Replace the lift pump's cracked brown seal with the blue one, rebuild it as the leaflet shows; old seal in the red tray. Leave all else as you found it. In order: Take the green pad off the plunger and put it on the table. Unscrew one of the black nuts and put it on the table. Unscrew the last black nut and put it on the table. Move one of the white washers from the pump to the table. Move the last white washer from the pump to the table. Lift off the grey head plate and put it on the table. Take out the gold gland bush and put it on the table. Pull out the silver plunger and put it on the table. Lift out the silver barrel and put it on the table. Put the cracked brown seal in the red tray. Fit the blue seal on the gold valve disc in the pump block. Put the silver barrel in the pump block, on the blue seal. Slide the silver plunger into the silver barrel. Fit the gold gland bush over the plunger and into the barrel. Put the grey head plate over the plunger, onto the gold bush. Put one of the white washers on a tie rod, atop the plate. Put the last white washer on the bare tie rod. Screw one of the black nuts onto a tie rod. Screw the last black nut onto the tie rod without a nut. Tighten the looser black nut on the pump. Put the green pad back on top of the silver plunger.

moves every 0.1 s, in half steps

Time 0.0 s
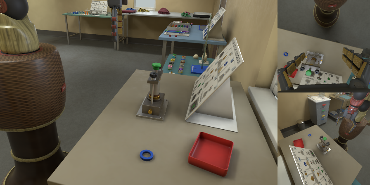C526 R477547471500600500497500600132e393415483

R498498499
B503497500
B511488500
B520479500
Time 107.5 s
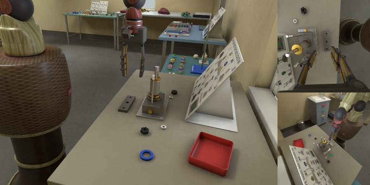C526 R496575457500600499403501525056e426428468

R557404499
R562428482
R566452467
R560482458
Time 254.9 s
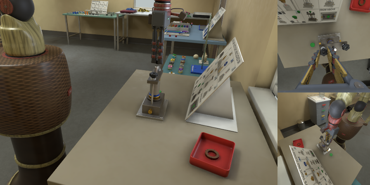C526 R520563457500600500467500406027e435432469

hold
R499498502
hold
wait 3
R497500500
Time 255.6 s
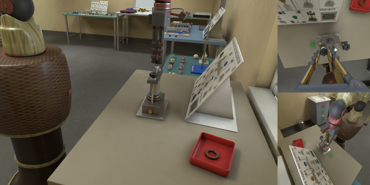C526 R520563458500600500467500406027e435432469

R499506502
R500508500
R500508500
R498506499
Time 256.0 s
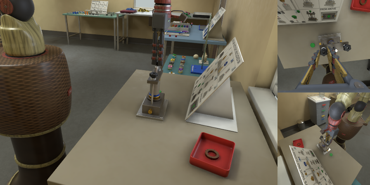C526 R521565458500600500467500406027e436433469

R497506500
R498506499
R498508499
R496508499
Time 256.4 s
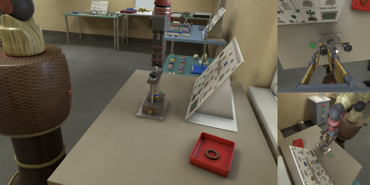C526 R521567458500600500467500406027e437434469

R496504499
hold
hold
R496500499500548500500
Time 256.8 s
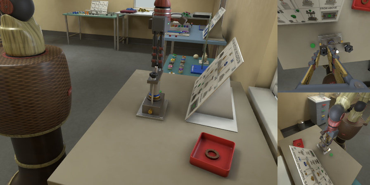C526 R521567458500600500464500407027e438434469

R496500499500596500500
R496502499500618500500
R497502500500620500500
R497502500500620500500
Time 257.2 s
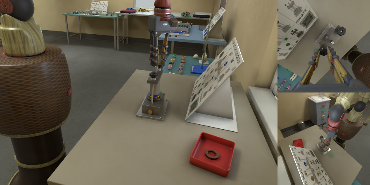C526 R521567458500600500406500465027e438434469

R497502500500620500500
R497502500500620500500
R497502500500620500500
R497500500500620500500
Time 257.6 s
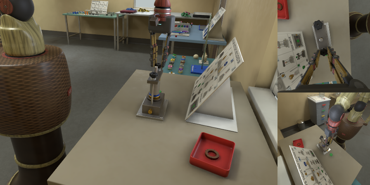C526 R521567459500600499413500548027e438434469

R497500500500620500500
R497500500500620500500
R496500499500620500500
R496500499501620498500
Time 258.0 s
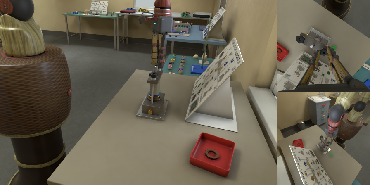C526 R521567459500600500480500598027e438434469

R496502499501620498500
R496502499500620500500
R497502498500620500500
R497500500500620500500
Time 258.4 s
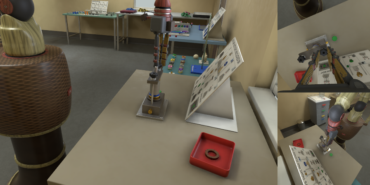C526 R521567458500600500562500579027e438434469

R497500500500620500500
R497500500501620498500
R497500500501620498500
R497502500500620500500
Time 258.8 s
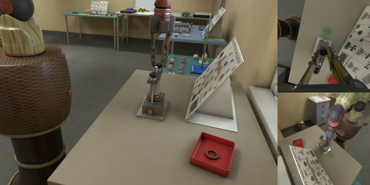C526 R521568458500600500600500503027e438434469

R497502500500620500500
R497502500500620500500
R497502500500620500500
R497502500500620500500
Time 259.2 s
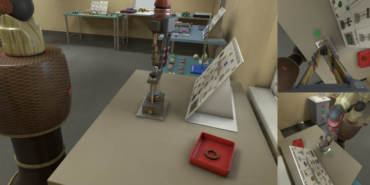C526 R521568458500600500567500426027e438434469

R497502500500616500500
R497502500500596500500
R497502500500570500515
R499502502500538500511
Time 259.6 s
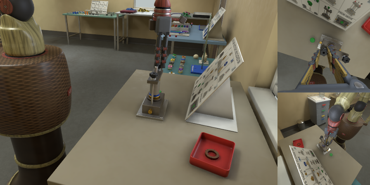C526 R521568458500600500511500401027e438434469

hold
hold
hold
hold
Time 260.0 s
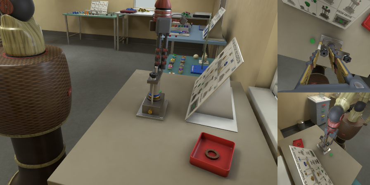C526 R521568458500600500509500400038e438435469

R496494499500492500500
R497496498500450500500
R497496498500406500500
R497498498500382500500
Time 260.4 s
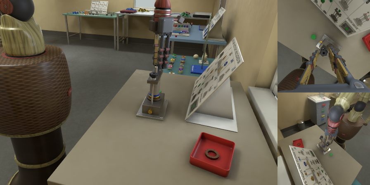C526 R521568458500600500552500415038e438435469

R497496500501378498500
R497496500501378498500
R497496498500378500500
R497498498500376500500
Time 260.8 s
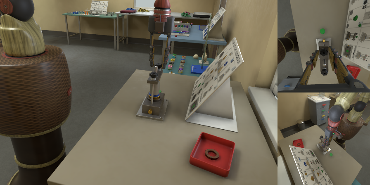C526 R521568458500600500599500487038e438434469

R498498499500376500500
R497496500500378500500
R497496500500378500500
R497496500500378500500
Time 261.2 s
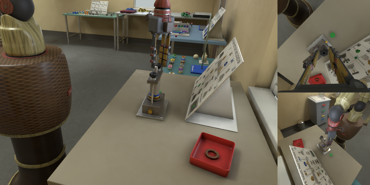C526 R521568458500600500572500570038e438434469

R498498499500378500500
R498498499500376500500
R498496499500376500500
R497496500500378500500
